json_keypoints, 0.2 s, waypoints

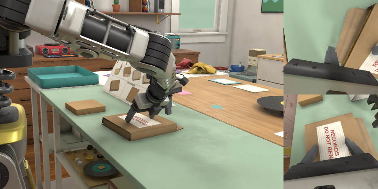R 439 141 46, -14 65 -75, 98 22 0, 90. L 585 217 34, 11 3 -99, -97 -22 -11, 0. Base. Camera 37 -927 402, 35 91 -23, 94 -35 2
{"right": {"points": [456.7, 63.1, 135.9, 385.9, 128.7, 46.0, 492.8, 152.7, 46.1]}, "left": {"points": [571.8, 213.8, 153.0, 575.0, 214.9, 32.6, 594.4, 219.3, 34.8]}, "base": [0.0, 0.0, 0.000]}

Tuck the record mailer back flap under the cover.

{"right": {"points": [453.4, 63.8, 122.0, 382.4, 127.1, 30.5, 489.3, 151.4, 30.1]}, "left": {"points": [573.7, 213.5, 149.0, 576.4, 214.8, 28.6, 596.0, 219.2, 30.8]}}
